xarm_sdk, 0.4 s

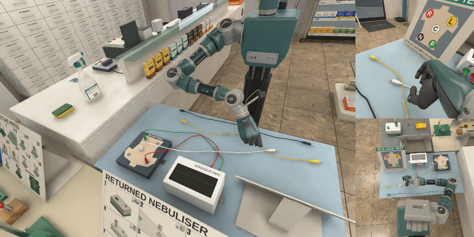R 393 109 63, -21 40 -89, 88 47 0, 11, tips 17 29 106, 17 66 107, 6 44 73, -10 40 66, -21 39 60. Base. Camera 965 116 669, -61 -45 -66, -51 85 -12
arm.set_servo_cartesian([393.2, 109.5, 62.6, 179.8, -26.8, 118.0])
arm.set_gripper_position(99)
arm.move_thumb(17.0, 28.6, 106.1)
arm.move_index(17.5, 65.8, 107.4)
arm.move_middle(5.8, 43.7, 73.5)
arm.move_ring(-9.8, 40.2, 66.2)
arm.move_little(-20.9, 39.1, 59.8)
base.move(0.0, 0.0, 0.0)

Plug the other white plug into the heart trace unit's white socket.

arm.set_servo_cartesian([366.8, 167.3, 23.1, 179.9, -26.0, 119.0])
arm.set_gripper_position(103)
arm.move_thumb(17.0, 28.5, 106.0)
arm.move_index(17.4, 65.5, 107.3)
arm.move_middle(5.7, 43.5, 73.5)
arm.move_ring(-9.8, 40.1, 65.4)
arm.move_little(-21.2, 39.6, 59.1)
